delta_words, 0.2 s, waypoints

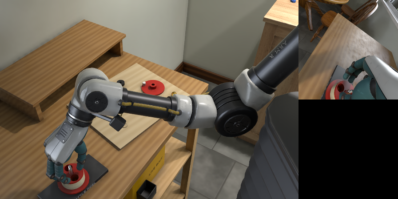R -182 650 445, 0 100 0, -69 0 -72, 28, tips 15 26 124, 24 68 125, 6 68 125, -10 41 66, -22 39 60. Camera 1548, 0 68 73, 100 -1 0

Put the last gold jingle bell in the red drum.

R right 7 up 25 away 10 cw 2 open 1t500499500i500501500m500500500r500500500l500501499
